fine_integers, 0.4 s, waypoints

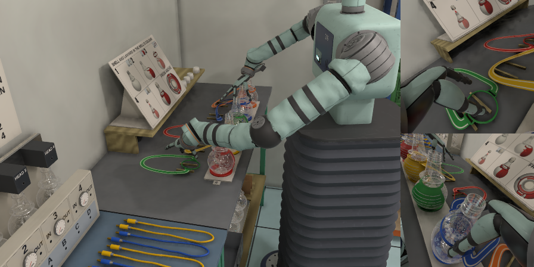R 283 -456 894, -14 34 -93, 96 29 -3, 81, tips 12 1 106, 23 81 107, 4 132 82. L 512 -58 856, -22 -34 -91, -84 54 1, 79, tips 17 -10 107, 22 -74 108, 4 -129 85. Base. Camera 419 1180 1596, 3 -88 -47, -100 -1 -5
28330,-45581,89426,-16768,-22518,-2810,8060,1173,65,10593,2290,8124,10671,365,13190,8215,51177,-5809,85633,13293,-24184,2706,7906,1668,-993,10734,2190,-7396,10815,352,-12921,8546,0,0,0

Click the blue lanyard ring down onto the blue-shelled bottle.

28322,-45546,89234,-16762,-22523,-2816,8060,1562,-873,10397,2181,8633,10568,341,13203,8232,51200,-5826,85617,13294,-24184,2704,7878,1714,-1018,10710,2191,-7385,10820,350,-12918,8550,7,13,3
